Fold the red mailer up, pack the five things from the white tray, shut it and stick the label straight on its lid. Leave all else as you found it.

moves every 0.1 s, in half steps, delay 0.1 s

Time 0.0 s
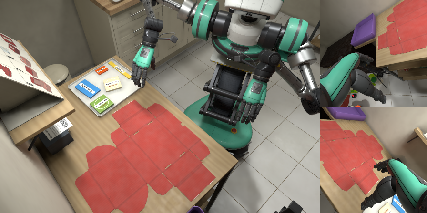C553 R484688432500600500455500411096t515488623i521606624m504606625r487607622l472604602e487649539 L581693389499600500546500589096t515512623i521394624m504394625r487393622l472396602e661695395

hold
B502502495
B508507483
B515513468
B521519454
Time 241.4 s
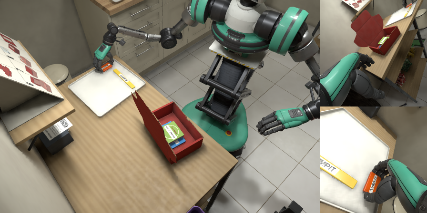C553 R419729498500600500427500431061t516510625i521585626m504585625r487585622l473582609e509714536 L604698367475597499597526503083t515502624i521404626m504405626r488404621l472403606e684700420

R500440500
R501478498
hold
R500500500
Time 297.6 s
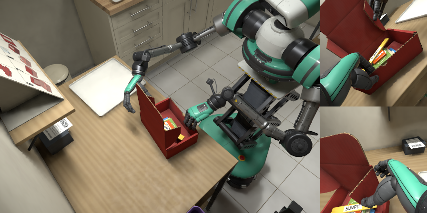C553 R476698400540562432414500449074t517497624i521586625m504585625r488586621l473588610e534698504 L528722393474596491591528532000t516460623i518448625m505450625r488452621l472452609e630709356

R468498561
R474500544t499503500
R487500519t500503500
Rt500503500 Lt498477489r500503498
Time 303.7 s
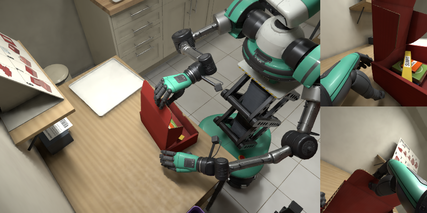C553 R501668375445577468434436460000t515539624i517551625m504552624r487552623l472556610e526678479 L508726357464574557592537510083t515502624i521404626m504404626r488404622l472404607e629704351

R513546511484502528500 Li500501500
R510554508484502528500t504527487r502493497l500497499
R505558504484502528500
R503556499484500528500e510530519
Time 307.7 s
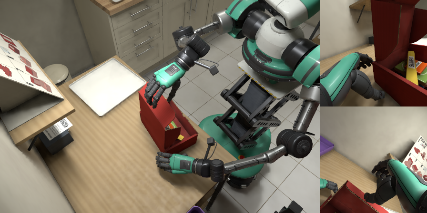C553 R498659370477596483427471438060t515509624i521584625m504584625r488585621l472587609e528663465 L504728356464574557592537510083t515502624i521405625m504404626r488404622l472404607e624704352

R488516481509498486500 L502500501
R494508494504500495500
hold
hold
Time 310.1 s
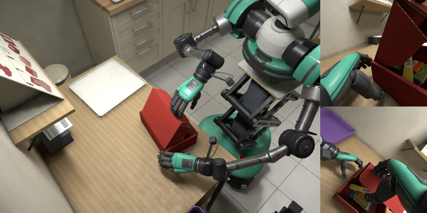C553 R524686382485598487426480435059t514509625i521582625m504582624r488583621l472587609e529683478 L506728357464574557592537510083t515502624i521405625m504404626r488404622l472404607e626704352

Ri500503500m500504502r499502501
R492510497m500504501r499502501
hold
Ri500499500m501505501r499503501
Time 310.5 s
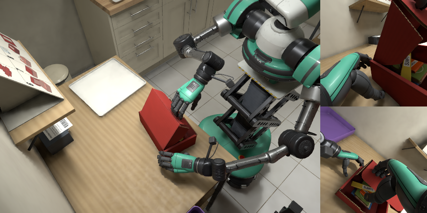C553 R524688382486598488426481435060t514509625i521585625m504582625r488584621l472587609e529684478 L506728357464574557592537510083t515502624i521404625m504404626r488404622l472404607e626704352

R496502499
R494472498r500502500
R494438498e492462480 Li501500500
R493422495501500496500e492450474
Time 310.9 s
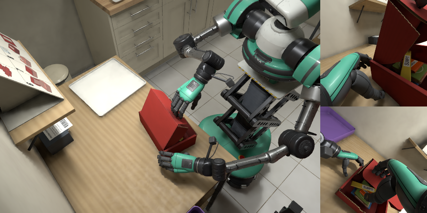C553 R523684382486598488426482435061t514509625i521584625m505586626r487586622l472587609e528680476 L506728357465574557592537510083t515502624i521404625m504404626r488404622l472404607e626704352

R486420491504502495500m499500500r500499500
R469438481508502490500m499498499e498442463
R447460471512504485500m500497499e498430470
R430482465512506483500e500426475
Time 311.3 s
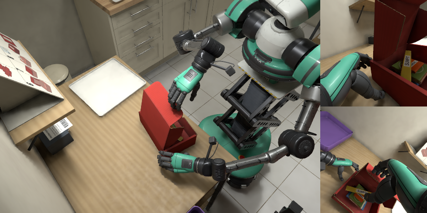C553 R520670380490599492425487436062t514509625i521584625m504587626r487586622l472587609e527671471 L506728357464574557592537510083t515502624i522404625m504404626r488404622l472404607e626704352

R428494464512506483500e509438469 Li499500500
R442504473509504486500e512464470
R460504482505504493500
R478502490503502499500
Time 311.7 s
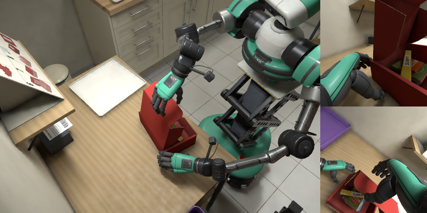C553 R506668373503600502421504438061t514509625i521584625m504585625r487585622l472587609e529658464 L506728357465574557592537510083t515502624i521404625m504404626r488404622l472404607e626704352

hold
hold
hold
R489518500500502500500
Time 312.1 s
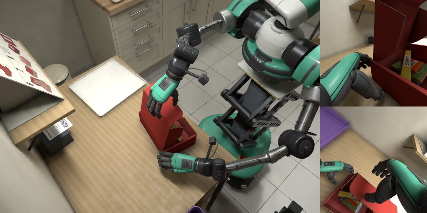C553 R503669372504600503421505439061t514509625i521584625m504585625r487585622l472587609e530657462 L506728357464574557592537510083t515502624i521404625m504404626r488404622l472404607e626704352

R482536502
R497540508500502500500
R515536512
R523536514t501501499
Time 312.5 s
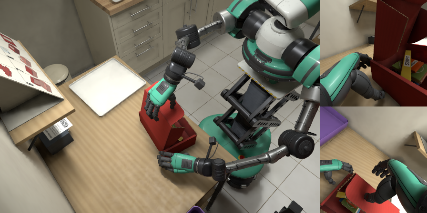C553 R501674372504600503420505440061t514509625i521584625m504585625r487585622l472587609e529660463 L506728357465574557592537510083t515502624i521404625m504404626r488404622l472404607e626704352

R519538511
R511540506
R504540501
R500528500
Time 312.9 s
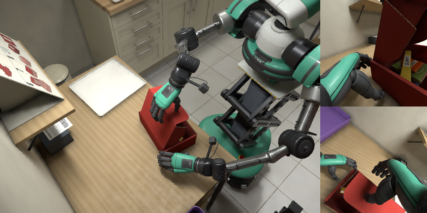C553 R505683375504600503420505440062t515508624i521584625m504585625r487585622l472587609e528668467 L506728357464574557592537510083t515502624i521404625m504404626r488404622l472404607e626704352

hold
Rt500504501
hold
R500502500t500503501i500497500m500497500r500497500l500497500
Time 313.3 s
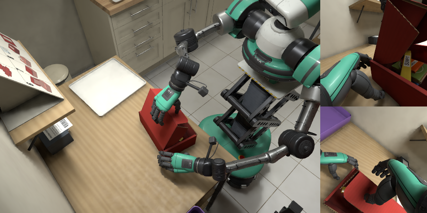C553 R506686375504600503420505440062t515507624i521584625m504585625r487585622l472587609e528668468 L506728357464574557592537510083t515502624i521404625m504404626r488404622l472404607e626704352

R507506505496500505500t500501500i500495500m500495500r500495500l500495500
R514510509495502509500i500495500m500495500r500495500
R516512510494502511500t500504500i500499500m499500500r500495500l500496500
R518514510492500512500t500508500i500499500m500501500l500497500
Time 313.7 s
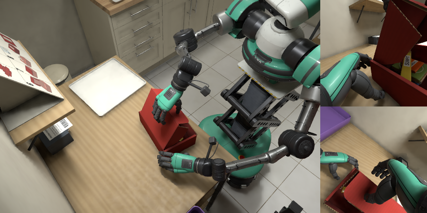C553 R507687376501600501420502440058t515508624i521580625m504580625r487581622l473582609e527670470 L506728357464574557592537510083t515502624i521404625m504404626r488404622l472404607e626704352

R523524514488500515500e491524539
R528536518485500520500
R529542519483500526500
R529544519479502529500
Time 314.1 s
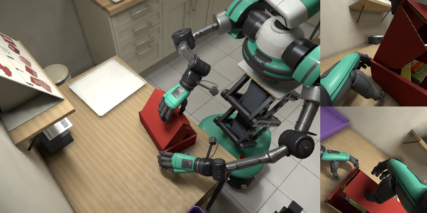C553 R513692379488599491421484441053t515512624i521579625m504581625r487578622l473579609e526678480 L506728357464574557592537510083t515502624i521404625m504404626r488404622l472404607e626704352

R526548517479502529500
R523548514482500528500
R514534507487498519500t500507500i500496500m500496500r500498500l500499500
R508518503492498510500r500496500l500496500
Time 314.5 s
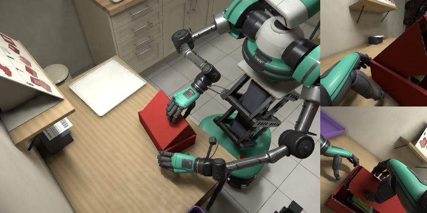C553 R518700382470593478425463445052t515513624i521579625m504581625r487578622l473579609e527684487 L506728357464574557592537510083t515502624i520404625m504404626r488404622l472404607e626704352

Li501501501
R498504499
hold
Rt501504500
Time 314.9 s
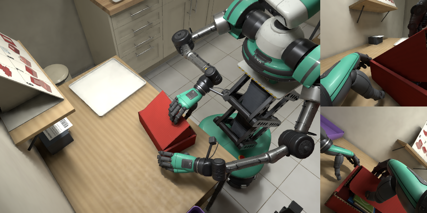C553 R519702382466591475427458446049t515514625i521578626m504578625r487574622l473576609e527686489 L506728357464574557592537510084t515502624i521403625m504404626r488404622l472404607e626704352

R500506500499500502500t501502500i500498500
R508520503492500512500t501501500i500499500m500501500 Li500503500
R514536507485500520500
R516538508488498517500t501501500e508520520
